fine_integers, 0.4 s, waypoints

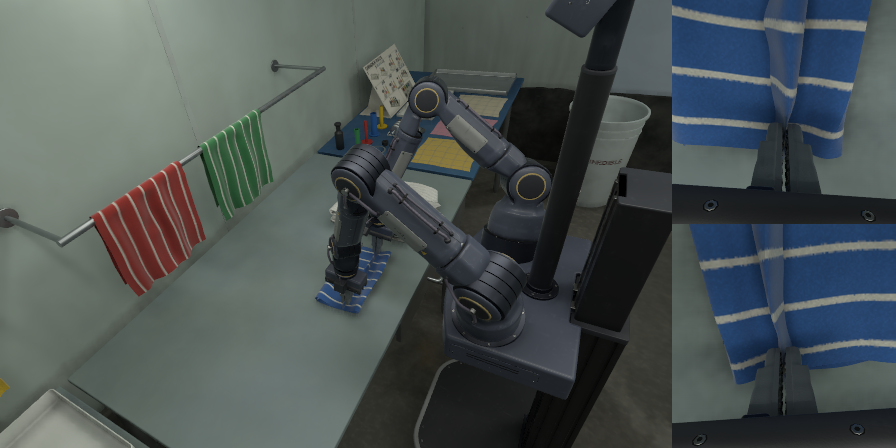R 460 -103 854, 9 0 -100, 100 0 9, 2. L 454 130 850, 10 0 -100, -100 0 -10, 2. Base. Camera -3 812 1772, 44 -66 -61, -87 -48 -11
46036,-10298,85387,21778,21728,1028,248,45440,13009,84965,-21661,21718,-1043,246,0,0,0

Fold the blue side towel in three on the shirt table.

45864,-10360,84701,21734,21672,1083,0,45347,12974,84369,-21631,21677,-1045,0,-2,14,-1
